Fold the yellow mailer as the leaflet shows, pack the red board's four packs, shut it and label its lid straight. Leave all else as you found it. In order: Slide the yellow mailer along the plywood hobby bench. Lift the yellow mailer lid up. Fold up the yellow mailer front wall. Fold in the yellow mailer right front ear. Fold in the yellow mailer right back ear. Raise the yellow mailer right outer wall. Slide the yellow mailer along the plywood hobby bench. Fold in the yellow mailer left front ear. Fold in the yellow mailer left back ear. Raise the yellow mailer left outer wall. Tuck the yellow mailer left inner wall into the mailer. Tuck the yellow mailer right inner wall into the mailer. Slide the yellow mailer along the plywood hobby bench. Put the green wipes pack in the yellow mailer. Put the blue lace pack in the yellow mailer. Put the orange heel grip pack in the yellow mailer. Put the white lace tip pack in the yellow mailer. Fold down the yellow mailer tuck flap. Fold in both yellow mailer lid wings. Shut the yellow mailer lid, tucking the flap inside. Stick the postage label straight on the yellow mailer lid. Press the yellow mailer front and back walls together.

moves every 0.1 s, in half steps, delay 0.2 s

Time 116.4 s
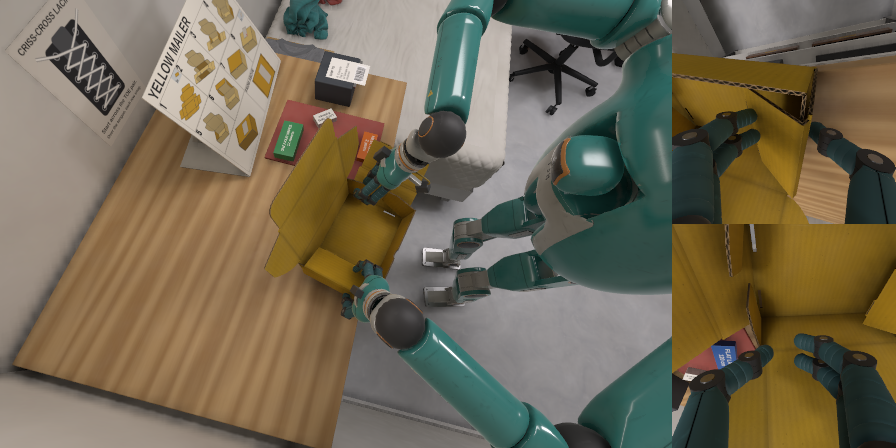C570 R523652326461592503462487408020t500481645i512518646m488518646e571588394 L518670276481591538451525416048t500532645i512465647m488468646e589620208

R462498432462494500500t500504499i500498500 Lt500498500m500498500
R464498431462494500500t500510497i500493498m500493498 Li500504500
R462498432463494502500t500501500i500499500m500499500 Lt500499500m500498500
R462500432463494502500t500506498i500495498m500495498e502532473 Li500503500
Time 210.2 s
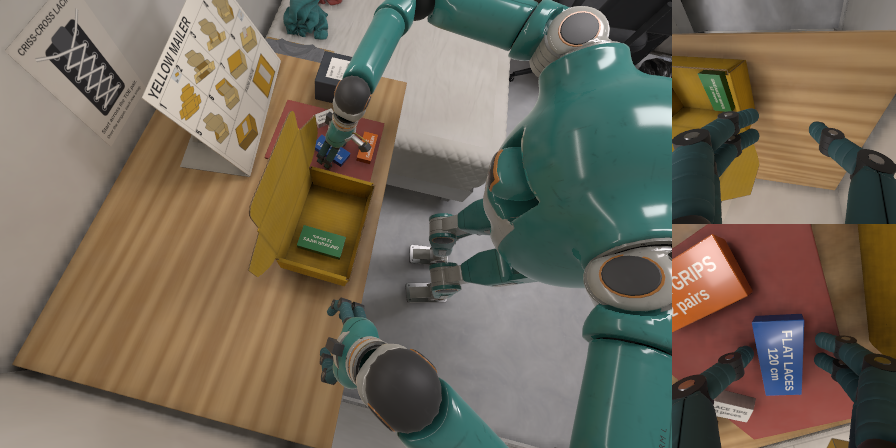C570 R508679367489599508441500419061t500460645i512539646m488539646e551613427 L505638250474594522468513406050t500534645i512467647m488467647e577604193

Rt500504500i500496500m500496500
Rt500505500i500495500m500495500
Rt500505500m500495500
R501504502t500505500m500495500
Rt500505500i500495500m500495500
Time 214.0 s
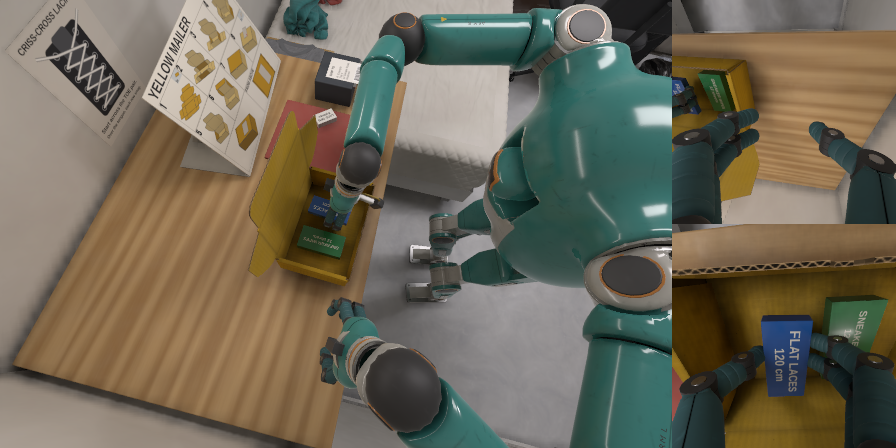C570 R508674321487599504472500404039t500474645i512531646m488529647e539613390 L505638250474594522468513406050t500534645i512467647m488467647e577604193

R501510502500498500500t500499500i500501500m500501500
Rt500499499i500502500m500502500
Rt500498499i500504500m500503500
Rt500497500i500506500m500504500
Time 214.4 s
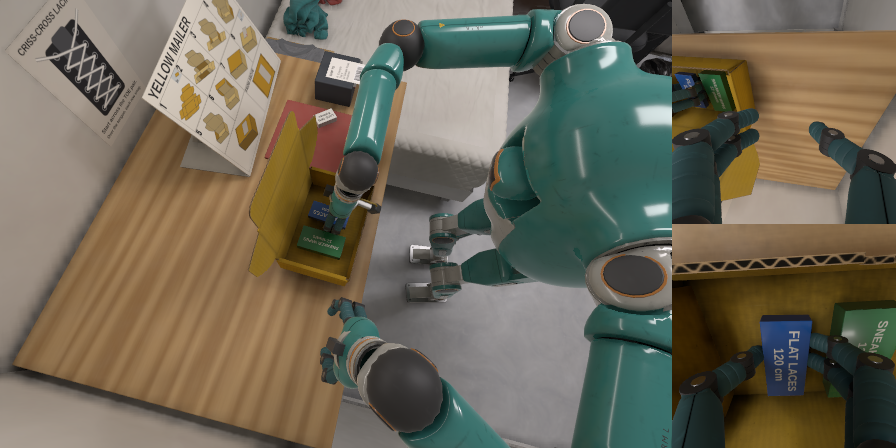C570 R508679321486599503473499404041t500472645i512531646m488530647e539615390 L505638250474594522468513406050t500534645i512467647m488467647e577604193

Rt500491501i500509501m500506500
Ri500509501
Ri500508500m500503500
Ri500507500
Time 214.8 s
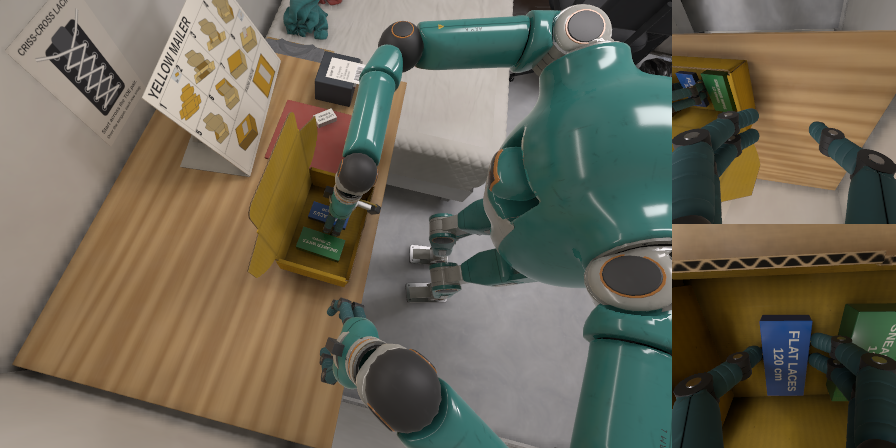C570 R508680321487599503473500404050t500468645i512535646m488534647e539615390 L505638250474594522468513406050t500534645i512467647m488467647e577604193

hold
hold
Ri500502500
Ri500501500
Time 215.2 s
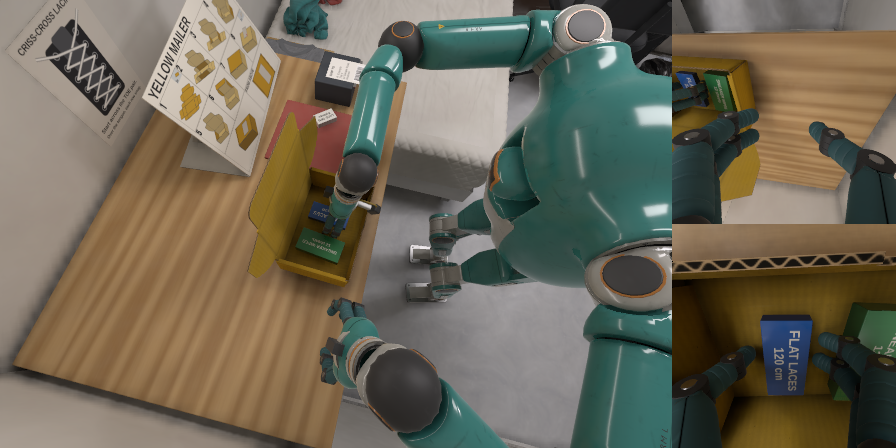C570 R508680321487599504473500404060t500462646i512543646m488537647e539615389 L505638250474594522468513406050t500534645i512467647m488467647e577604193

Ri500500501
R499492498
R496452498498500497500i500499500
R494410499499502494500i500496500
R497396507497504492500i500494500
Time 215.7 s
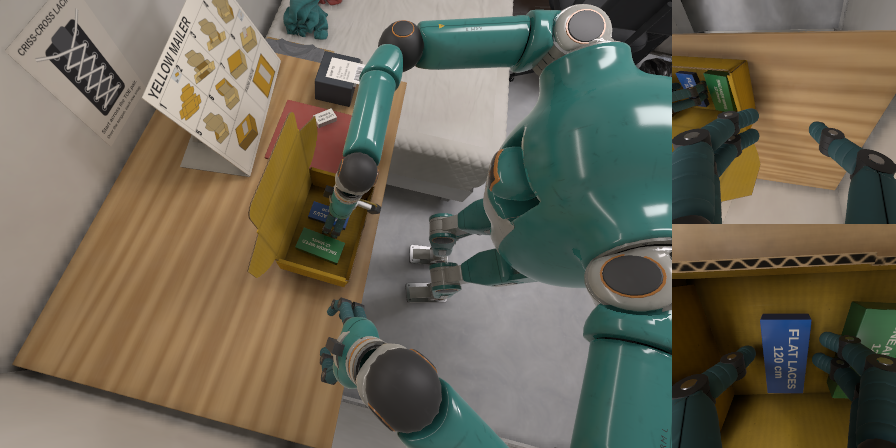C570 R508678321487599504473500404061t500462646i512543647m488537647e539615389 L505638250474594522468513406050t500534645i512467647m488467647e577604193

R506404520496506490500i500495500
R520432551496514490500e506464551
R535462579497524492500e513478577
R541484588499528494500e520494589
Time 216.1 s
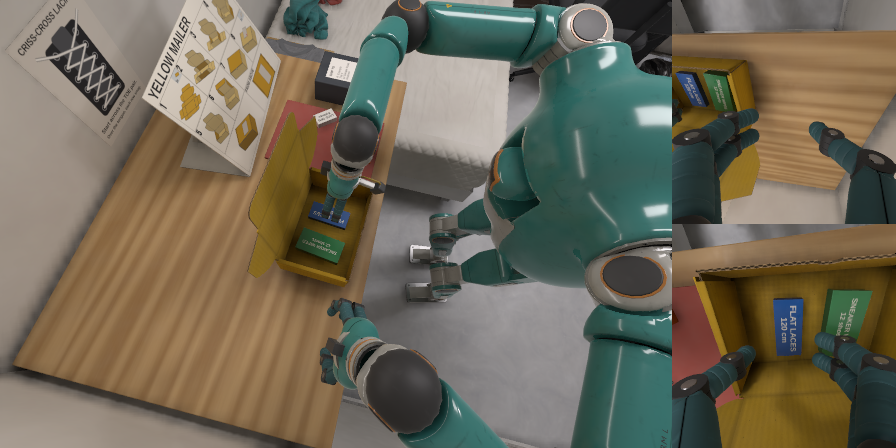C570 R509657324493600501469499405058t500462646i512538647m488537647e539605392 L505638250474594522468513406050t500534645i512467647m488467647e577604193

R539496582499530494500e523502582
R534504566499532494500e522504566
R527506551500532496500
R521506541501530497500
